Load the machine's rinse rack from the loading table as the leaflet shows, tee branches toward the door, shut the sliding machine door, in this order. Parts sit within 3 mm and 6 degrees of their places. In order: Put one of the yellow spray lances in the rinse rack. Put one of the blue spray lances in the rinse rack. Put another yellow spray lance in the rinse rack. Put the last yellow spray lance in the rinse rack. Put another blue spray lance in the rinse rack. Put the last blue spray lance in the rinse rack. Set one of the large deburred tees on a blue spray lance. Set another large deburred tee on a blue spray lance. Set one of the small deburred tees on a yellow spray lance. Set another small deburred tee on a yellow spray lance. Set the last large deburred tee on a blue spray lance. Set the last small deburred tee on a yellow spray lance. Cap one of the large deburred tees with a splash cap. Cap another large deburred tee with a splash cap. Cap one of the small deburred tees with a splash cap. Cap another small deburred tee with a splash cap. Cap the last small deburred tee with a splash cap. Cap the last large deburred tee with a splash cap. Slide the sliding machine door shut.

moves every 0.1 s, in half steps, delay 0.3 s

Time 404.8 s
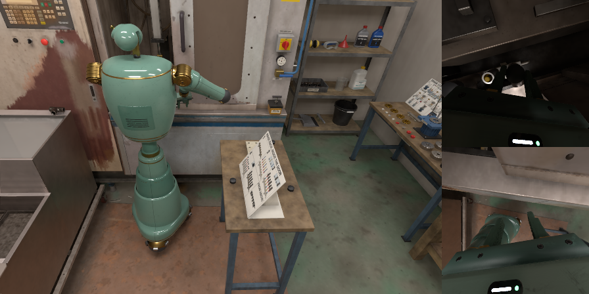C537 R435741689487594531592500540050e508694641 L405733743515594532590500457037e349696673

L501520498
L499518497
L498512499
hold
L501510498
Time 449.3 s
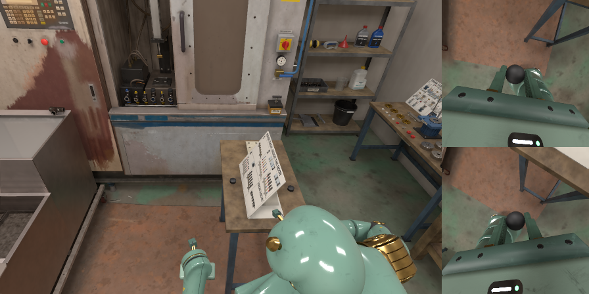C537 R553736401476594525571499571037e639699390 L481736370499594534600500501037e476728296

B519567481
B519566481
B518564482
B518562483
B517560483
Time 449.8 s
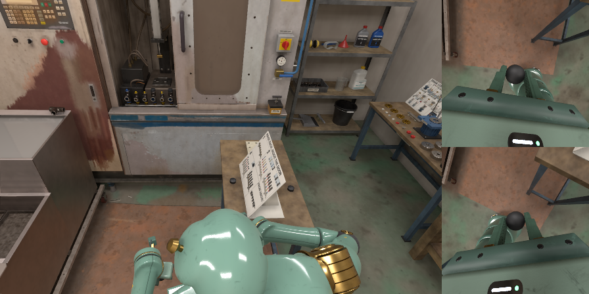C537 R521736397478594527576499565037e606699380 L448736371502594534600500494037e437728298

B516558484
B516557484
B516554485
B515551486
B514549486
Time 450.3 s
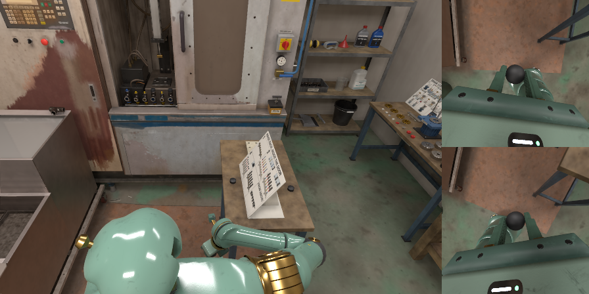C537 R493736395480594528580499560037e576699373 L418736374504594534599500488037e403728301

B513547486
B512544488
B511541489
B511539489
B510536490
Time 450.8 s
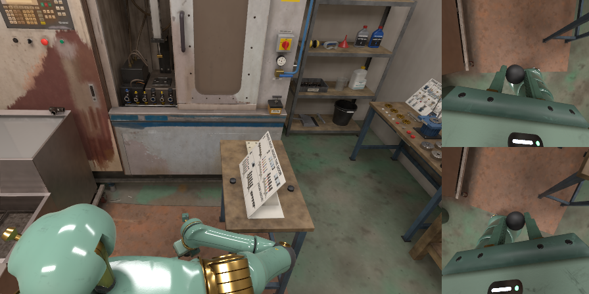C537 R469736395481594529583499556037e551699368 L393736378506594534598500482037e374728307

B509532491
B508529492
B507526493
B506522494
B505519494
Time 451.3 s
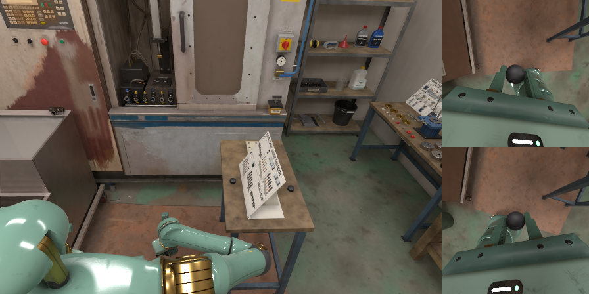C537 R451736396483594530585499553037e533699366 L375736382507594533598500479037e353728311

B504516495
B504513497
B503509498
B501505498
hold
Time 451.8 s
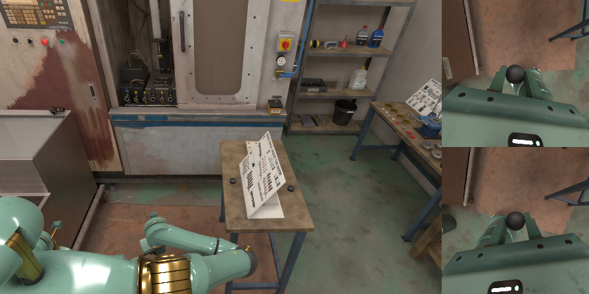C537 R442736397483594530586499551037e522699364 L365736384508594533597500476037e341728314

hold
hold
hold
hold
hold
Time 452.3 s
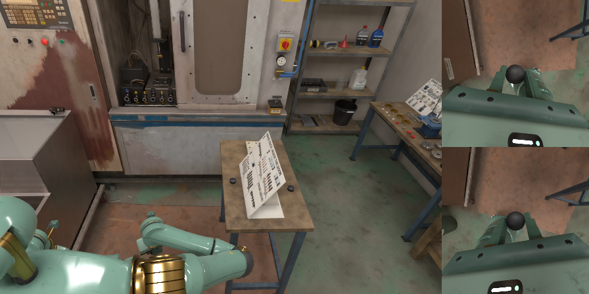C537 R440736397483594530586499550037e520699364 L363736385508594533597500476037e339728315

hold
L503500503
B501500500
B502500500
B503500500
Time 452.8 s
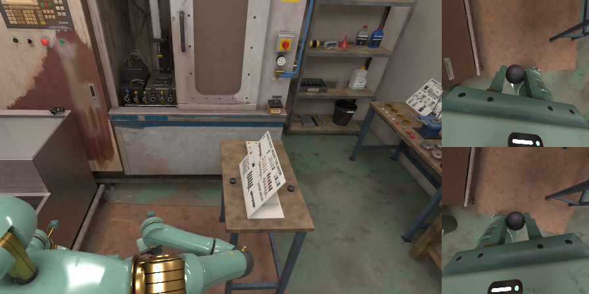C537 R439736397483594530586499550037e520699364 L362736385508594533597500476037e339728315

B505500499
R503504503 B507500499
B508500498
B509500498
B510500498
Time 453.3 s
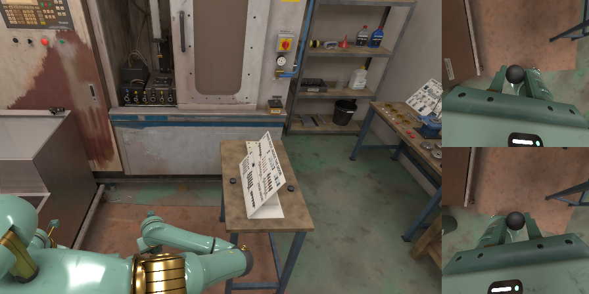C537 R439736397483594530586499551037e520699365 L362736385508594533597500476037e339728315

B511501499
B511501500
B511501500
B512501500
B513500500
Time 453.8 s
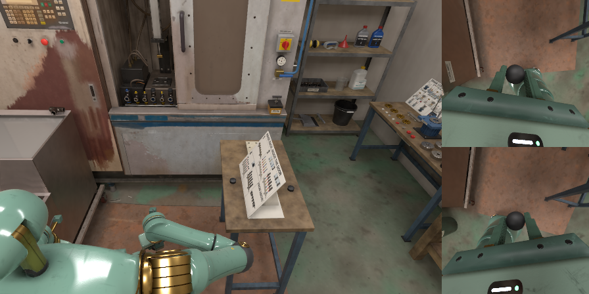C537 R440736402483594530587499550037e517700371 L363736391508594533597500475037e336728321

B514500500
B516501500
B517501499
B518501499
B519501499
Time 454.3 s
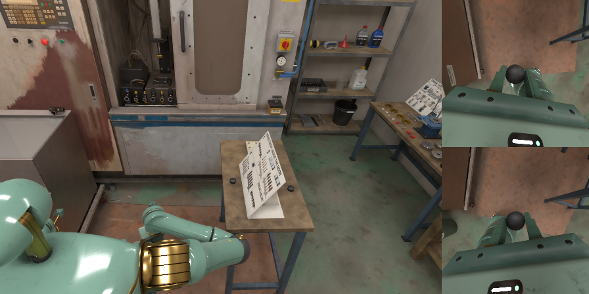C537 R438736409483594530587499550037e515700378 L361736398508594533597500475037e335728328

B520500499
B521500499
B522501499
B523501499
B524501498
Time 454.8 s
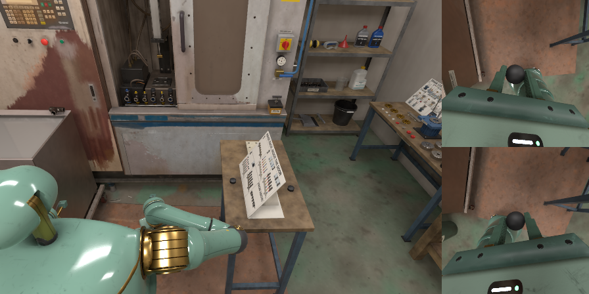C537 R437736419484594530587499550037e514700387 L360736408508594533597500475037e333728338

B525501498
B526501499
B526501499
B527501498
B528501498
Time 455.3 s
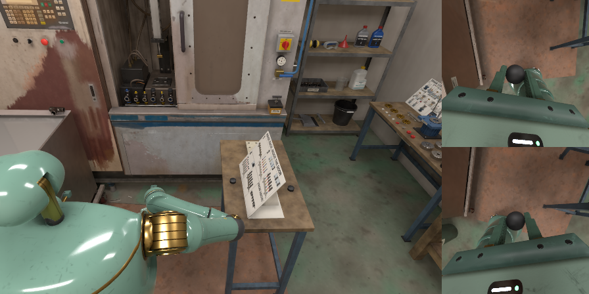C537 R435736431484594530587499549037e512700399 L358736420508594533597500474037e331728351

B529501498
B530501498
B530501498
B531501499
B532501499
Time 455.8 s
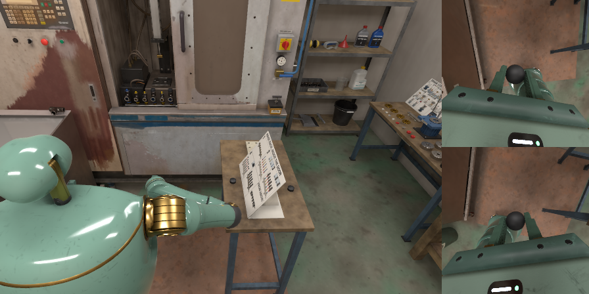C537 R433736446484594531587499549037e510700413 L356736435509594533597500474037e329728366

B532501498
B533501498
B534502498
B536502498
B535501498
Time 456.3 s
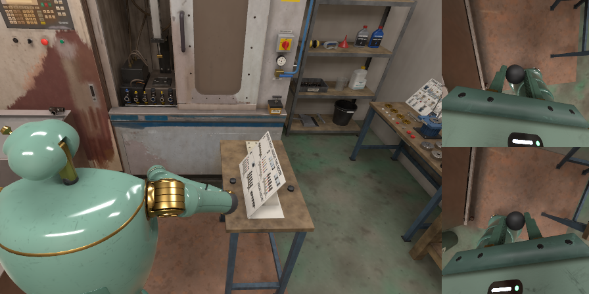C537 R432736462484594531588499548037e508700429 L354736452509594533596500473037e326728383

B534501498
B535501498
B536501498
B536501498
B536502498
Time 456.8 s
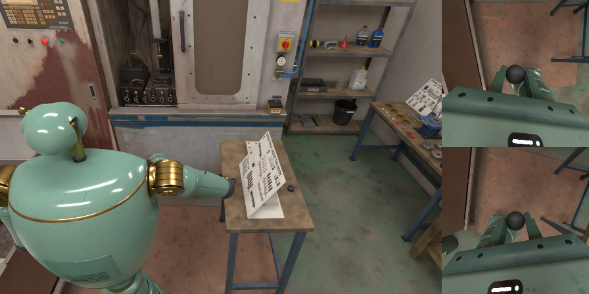C537 R429735480484594531588499547037e507700446 L352735471509594533596500473037e324728400

B537502498
B538501497
B538501497
B538501498
B539501498
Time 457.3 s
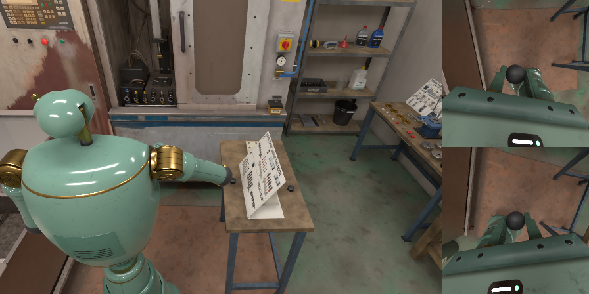C537 R427736500485594531588499547037e504700465 L350736491509594533596500472037e321728420

B539502498
B538502498
B539501498
B539501498
B539501497
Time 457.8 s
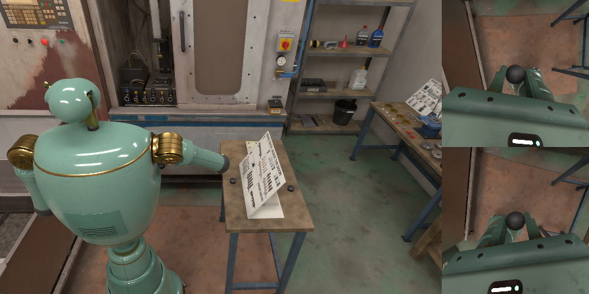C537 R426736520485594531589499546037e502700484 L348736512510594533596500471037e319728441

B539501497
B539502498
B539502498
B539501498
B540501498
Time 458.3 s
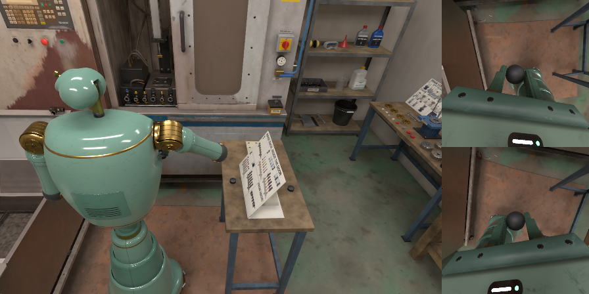C537 R424736541485594531589499545037e500700504 L346736534510594532595500470037e316728463

B539502498
B539502497
B539501497
B538501498
B538501498
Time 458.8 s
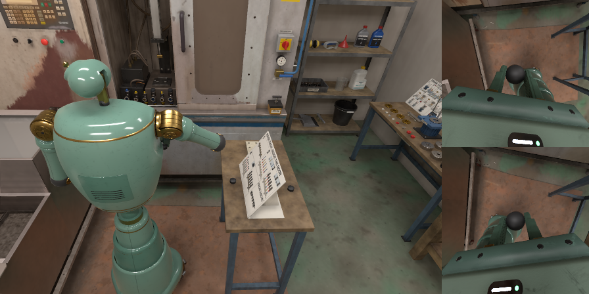C537 R422736562485594531590499544037e498700524 L344736555510594532595500469037e314728484

B538501498
B538502498
B538502498
B537501498
B537501498
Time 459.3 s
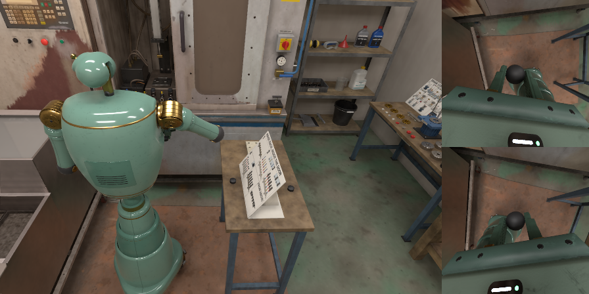C537 R421736582486594531590499544037e496700544 L343736576510594532595500469037e312728506

B536501498
B536501498
B535502498
B535502498
B535501498
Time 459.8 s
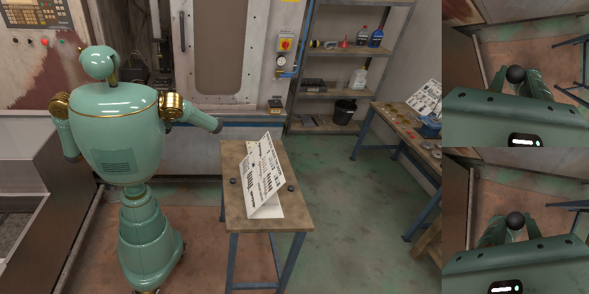C537 R420736600486594531590499543037e495700563 L342736594511594532595500468037e310728526

B534501498
B533501498
B532501498
B532501498
B532501498
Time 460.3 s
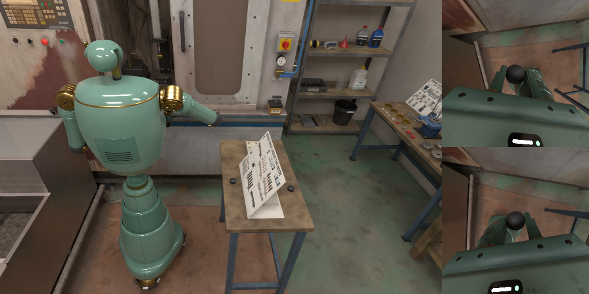C537 R418736618486594531591499542037e493700581 L341736613511594532594500467037e308728545

B531501498
B530501498
B529501498
B528501498
B527501499
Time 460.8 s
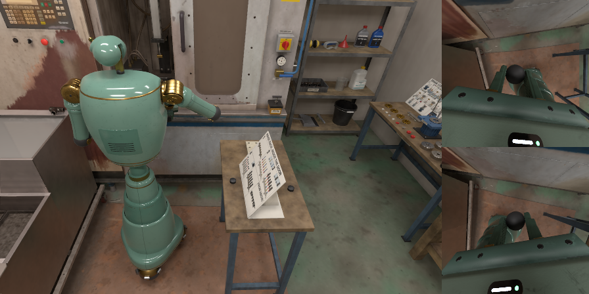C537 R418736637486594532591499542037e492700597 L340736633511594532594500466037e307728563

B527501499
B526501498
B525501498
B524501499
B524501499
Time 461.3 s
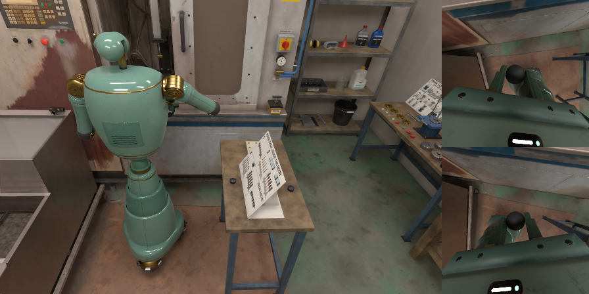C537 R417736652487594532591499541037e492700612 L339736648511594532594500466037e306728579

B523501499
B522501499
B521501498
B519500498
B518500499
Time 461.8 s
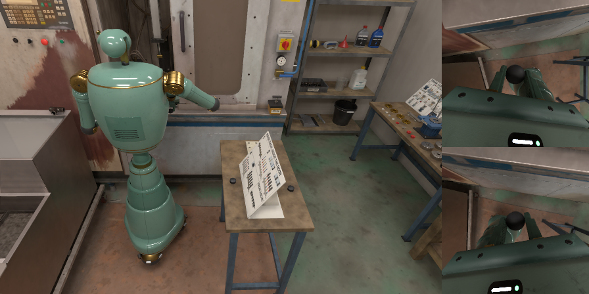C537 R417736665487594532591499541037e491700624 L339736661512594532594500465037e305728592

R501504498 B518501499
B517501499
B516501499
B515501499
B514500499
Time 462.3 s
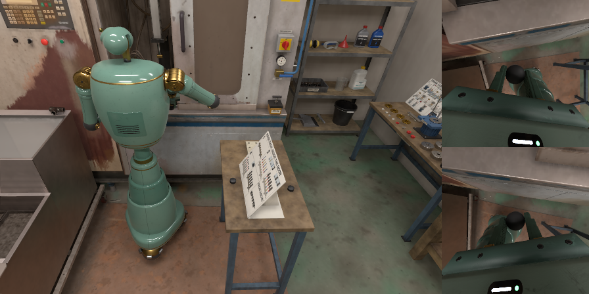C537 R417736674487594532592499540037e490700634 L339736671512594532594500465037e305728603

B512500500
B511500500
B511501499
B510501499
B508500500
